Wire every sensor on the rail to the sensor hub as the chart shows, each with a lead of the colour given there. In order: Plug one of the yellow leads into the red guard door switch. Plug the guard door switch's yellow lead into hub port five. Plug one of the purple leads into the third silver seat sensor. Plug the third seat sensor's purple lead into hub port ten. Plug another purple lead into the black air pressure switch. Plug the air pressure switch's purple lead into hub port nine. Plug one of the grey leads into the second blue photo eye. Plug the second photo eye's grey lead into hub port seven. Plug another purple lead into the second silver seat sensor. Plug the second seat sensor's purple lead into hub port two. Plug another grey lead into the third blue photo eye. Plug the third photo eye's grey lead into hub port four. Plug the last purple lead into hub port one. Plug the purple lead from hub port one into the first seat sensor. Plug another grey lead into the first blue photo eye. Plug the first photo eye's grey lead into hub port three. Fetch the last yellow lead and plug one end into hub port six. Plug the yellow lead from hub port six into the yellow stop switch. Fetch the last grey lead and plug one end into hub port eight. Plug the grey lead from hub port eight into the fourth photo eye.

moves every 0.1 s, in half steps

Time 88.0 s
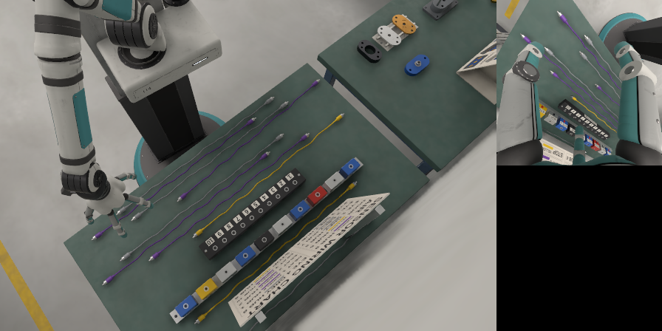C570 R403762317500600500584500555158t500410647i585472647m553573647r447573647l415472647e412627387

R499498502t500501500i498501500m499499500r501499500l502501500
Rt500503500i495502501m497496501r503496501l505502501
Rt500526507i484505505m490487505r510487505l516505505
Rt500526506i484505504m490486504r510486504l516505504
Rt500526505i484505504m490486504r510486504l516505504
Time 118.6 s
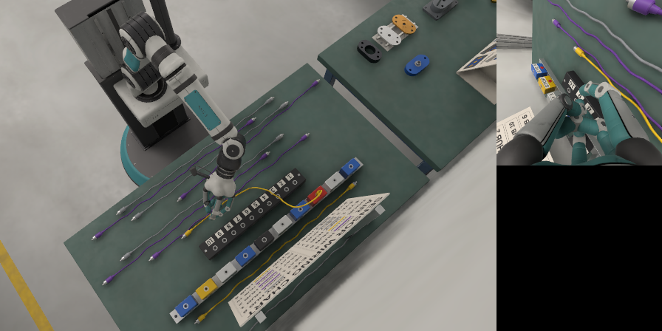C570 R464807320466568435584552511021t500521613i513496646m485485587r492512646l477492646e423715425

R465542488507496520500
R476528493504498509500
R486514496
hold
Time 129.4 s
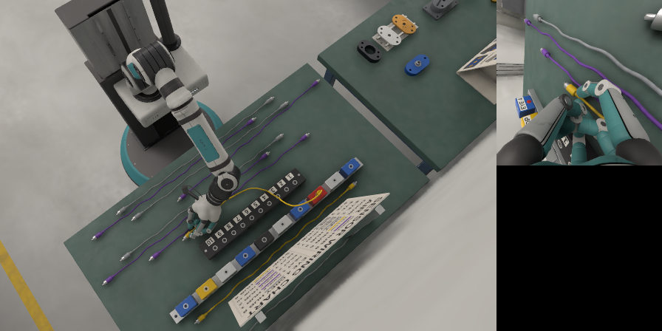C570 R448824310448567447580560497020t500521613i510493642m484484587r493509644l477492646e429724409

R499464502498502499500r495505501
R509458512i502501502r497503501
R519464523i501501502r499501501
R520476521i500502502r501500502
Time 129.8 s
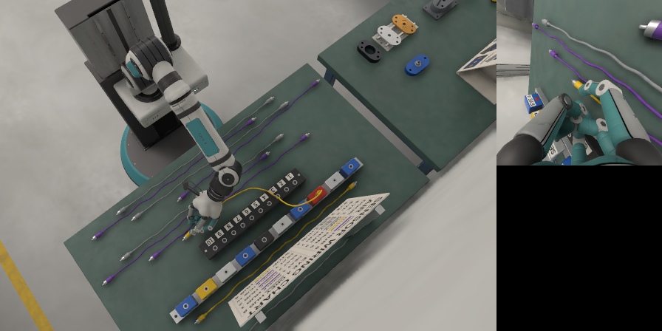C570 R450816312448567447580559496023t500521613i513494645m484484586r490512645l477492646e427721413

R514488515502498501500i500501502
R507494509r501499501
R501496505r501499500
hold
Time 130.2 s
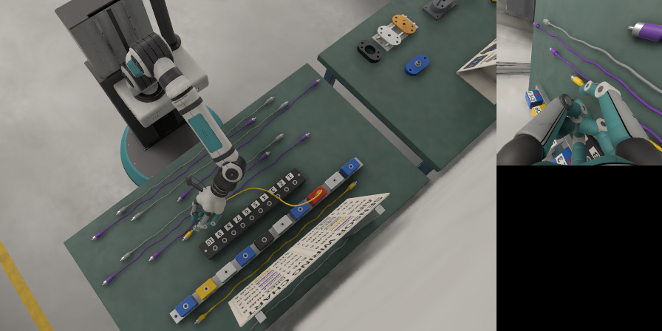C570 R452815315448567447580560497022t500521613i514495647m485484587r491512647l477492646e428721415

hold
hold
R487506487
R477516477498498499500
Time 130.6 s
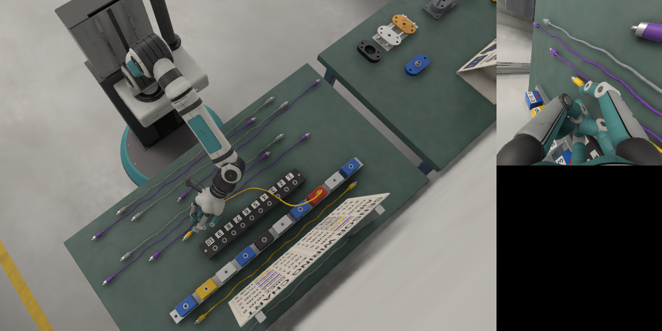C570 R451816313448567447580560497022t500521613i513495647m484484586r491511646l477492646e428721414

R475528476498496499500
R479536480500494500500
R487534490
R495524497500498500500
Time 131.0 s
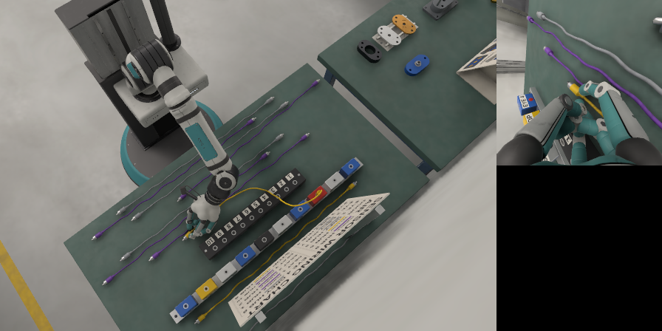C570 R447823309449567446580560499022t500521612i512494646m485484587r491511646l477492646e428723410

R499512502
hold
Rr502502501
Rr504504501
Ri492507497r503503501
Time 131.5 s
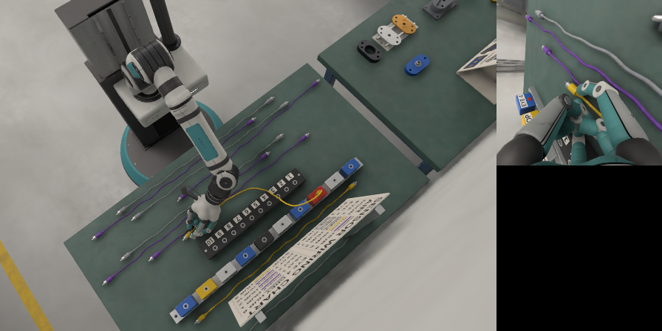C570 R448823309450567445580560500022t500521613i511492645m484484586r491510646l477492646e428723410

Ri488508492r507495498
R496504500i488508491r510490492
Ri488507490
Ri489509490
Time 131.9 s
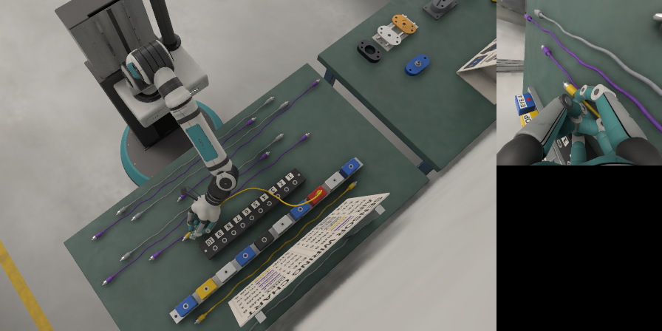C570 R448824309450567445580560500019t500521612i503496641m484484587r492506645l477492646e428723410

hold
Ri490509491
hold
hold
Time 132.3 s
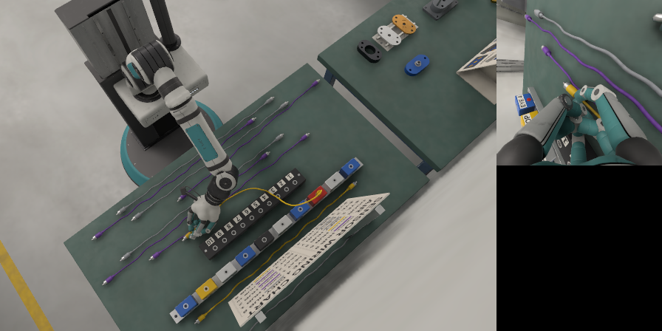C570 R447824309450567445580560500020t500521613i503497641m484484586r492507645l477492646e428723410

hold
Ri507500501r497506500
hold
Rr496506500
Ri509498502r496506500
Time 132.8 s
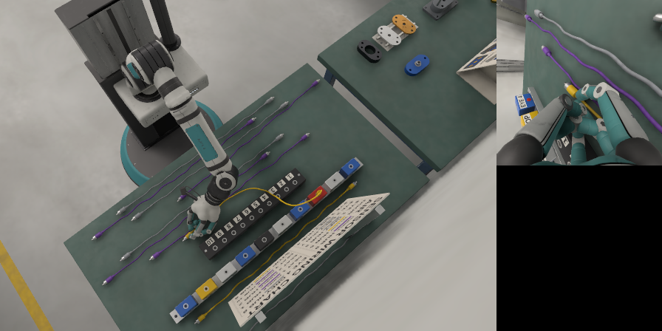C570 R447824309450567445580560500022t500521612i506496641m484484587r489510644l477492646e428723410

Ri508497503r496506500
Ri506498504r496506501
Ri504499503r498504502
Rr501500502
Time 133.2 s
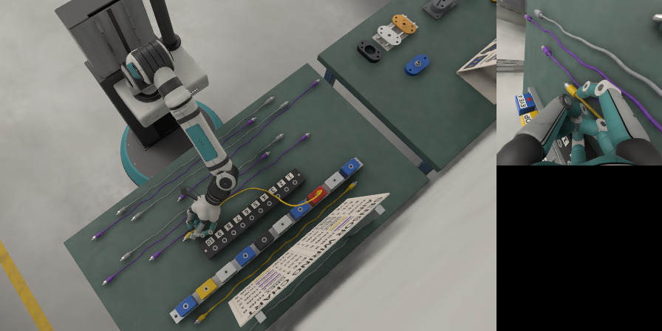C570 R448824309450567445580560500026t500521613i510494642m484484586r486514643l477492646e428723410

Ri503500502r505495500
Rr506496500
Ri503500502r506496500
Rr505497500
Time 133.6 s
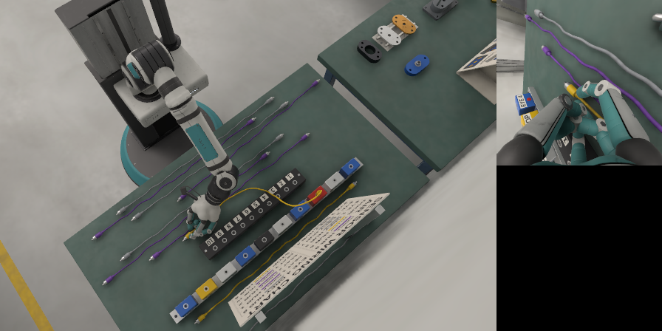C570 R448824309450567445580560500022t500521612i509494642m484484586r490510644l477492646e428723410

R497498501r502499500
R497482501r498503501
R499464502498502499500i503500502r496504501
R509458512i502501502r498503501
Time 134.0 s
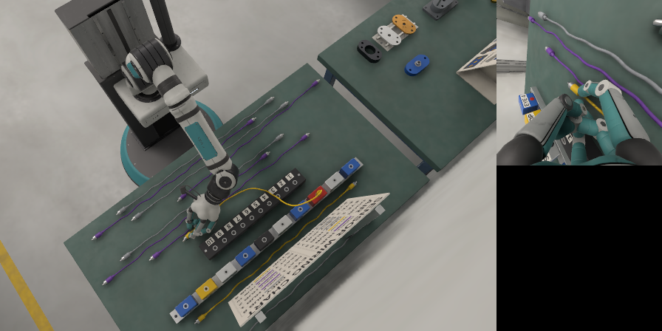C570 R448820310450567446580560499022t500521613i512494644m484484586r491511645l477492646e427722411

R519462523500500500500i501501502r500501501
R519474523i501501502r502500501
R514484515502498501500
R507494509i500501501
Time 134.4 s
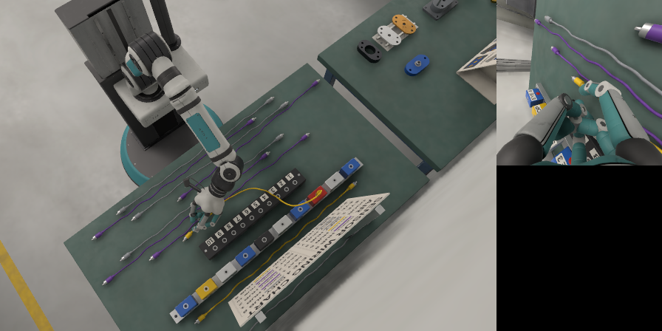C570 R452814314450567445580560500023t500521613i514495646m484484586r491512646l477492646e427720415

hold
R499498502r500500501
hold
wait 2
R482508483498490499500
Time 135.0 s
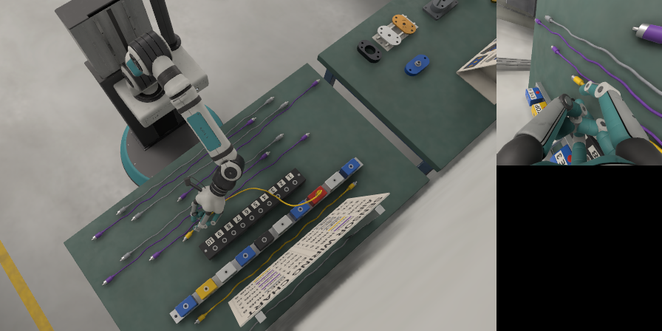C570 R452814314450567446580560500023t500521613i514495647m484484586r491512647l477492646e427720415

R470518468498480499500
R474526473500482500500
R486528485500488500500
R494524494500494500500
